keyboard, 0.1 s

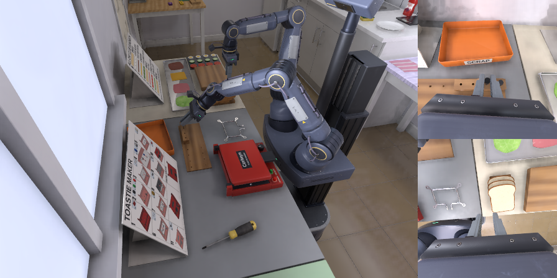R 94 669 1189, 0 100 0, -20 0 98, 24. L -130 799 965, -70 71 -8, -12 0 99, 12. Base. Camera 1691, -1 69 73, 100 1 0

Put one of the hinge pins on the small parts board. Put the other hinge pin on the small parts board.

L> f2 x12
